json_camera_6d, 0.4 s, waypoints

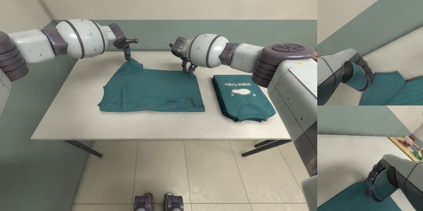R 220 -265 897, 2 55 83, 90 -37 23, 20, tips 21 38 153, 30 78 154, 6 78 154. L -219 -345 869, 0 53 85, 17 83 -52, 0, tips 21 -55 151, 29 -70 154, 6 -67 153. Base. Head 0 56. Camera 1438, 0 -56 -83
{"right": {"position": [0.220, -0.265, 0.897], "rotation": [-0.436, -0.746, 0.503, 0.900, -0.373, 0.227], "gripper": 0.020, "thumb": [0.021, 0.038, 0.153], "index": [0.030, 0.078, 0.154], "middle": [0.006, 0.078, 0.154]}, "left": {"position": [-0.219, -0.345, 0.869], "rotation": [0.985, -0.143, 0.092, 0.170, 0.835, -0.524], "gripper": 0.000, "thumb": [0.021, -0.055, 0.151], "index": [0.029, -0.070, 0.154], "middle": [0.006, -0.067, 0.153]}, "base": [0.000, 0.000, 0.000], "head": [0.002, 0.981]}

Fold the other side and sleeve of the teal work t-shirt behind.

{"right": {"position": [0.220, -0.258, 0.908], "rotation": [-0.426, -0.750, 0.506, 0.905, -0.363, 0.222], "gripper": 0.048, "thumb": [0.021, 0.024, 0.153], "index": [0.030, 0.092, 0.155], "middle": [0.006, 0.092, 0.155]}, "left": {"position": [-0.219, -0.345, 0.868], "rotation": [0.985, -0.143, 0.092, 0.170, 0.835, -0.524], "gripper": 0.000, "thumb": [0.024, -0.073, 0.143], "index": [0.029, -0.054, 0.148], "middle": [0.006, -0.062, 0.150]}, "base": [0.000, 0.000, 0.000], "head": [0.004, 0.979]}
